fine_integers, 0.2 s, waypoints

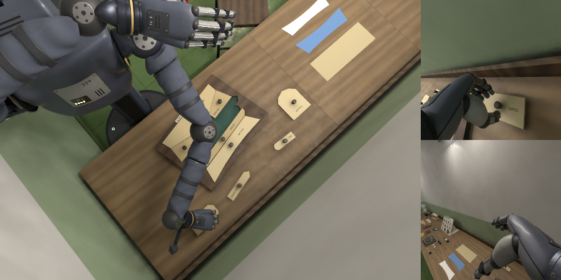R 210 352 699, -25 73 -64, 79 54 30, 96, tips 15 -12 123, 21 106 124, 4 106 125, -13 107 122, -28 104 102. L 641 137 60, -1 0 -100, -57 -82 0, 37, tips 15 -21 124, 21 -73 125, 4 -73 125, -13 -73 121, -27 -75 109. Camera 524 212 1181, -15 8 -99, 43 91 1
20997,35164,69949,-9793,-22095,-8322,9600,1502,-1195,12310,2108,10566,12423,398,10620,12530,-1251,10670,12162,-2813,10438,10221,64067,13713,6017,29933,-9439,-77,3745,1479,-2072,12430,2076,-7323,12530,416,-7311,12542,-1254,-7339,12137,-2739,-7537,10906

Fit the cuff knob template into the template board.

21014,35177,69939,-9798,-22092,-8324,9600,1493,-1192,12310,2112,10562,12425,393,10616,12531,-1256,10666,12164,-2816,10434,10224,64086,13728,3999,29996,-9393,-48,3719,1489,-2048,12431,2073,-7328,12527,418,-7317,12539,-1251,-7346,12134,-2731,-7473,10906
